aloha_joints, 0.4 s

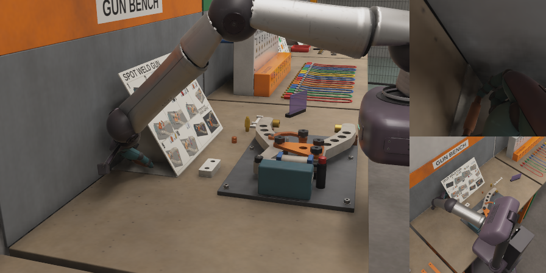R joints -16 81 -16 54 123 -49 -118, 707 -84 27, -26 -66 -70, 93 -37 1, 43, tips 15 7 124, 15 84 125, 7 44 63, -10 43 56, -22 42 50. Torso joints 803. Base. Camera 160 962 487, 31 -90 -32, -95 -32 -1
[-0.271, 1.415, -0.274, 0.950, 2.142, -0.852, -2.063, 0.45, 0.015, 0.007, 0.124, 0.015, 0.084, 0.125, 0.007, 0.044, 0.063, -0.010, 0.043, 0.056, -0.022, 0.042, 0.050, 0.803, 0.000, 0.000, 0.000]

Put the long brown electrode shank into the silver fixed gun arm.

[-0.386, 1.373, -0.260, 1.023, 2.167, -0.883, -2.014, 0.29, 0.015, 0.021, 0.123, 0.016, 0.071, 0.124, 0.007, 0.045, 0.063, -0.011, 0.043, 0.055, -0.022, 0.042, 0.051, 0.804, 0.000, 0.000, 0.000]
